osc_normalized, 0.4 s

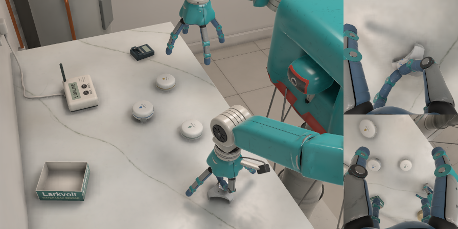R 401 -121 252, 0 0 -100, 0 100 0, 126, tips 0 -73 123, 72 0 123, 0 72 123, -72 0 123. L 433 147 22, 0 -5 -100, -4 100 -5, 0, tips 0 6 109, 88 0 115, 0 -7 110, -88 0 115. Camera 741 640 811, -24 -67 -70, -94 34 0

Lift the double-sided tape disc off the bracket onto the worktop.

[0.000, 0.000, 0.003, 0.000, 0.000, 0.000, -1.00, 0.000, 0.000, 0.000, 0.000, 0.000, 0.000, 0.000, 0.000, 0.000, 0.000, 0.000, 0.000, -0.004, 0.019, 0.017, 0.175, 0.006, -0.002, 0.88, 0.000, 0.028, 0.010, 0.034, 0.000, -0.030, 0.000, -0.020, 0.009, -0.032, 0.000, -0.030]
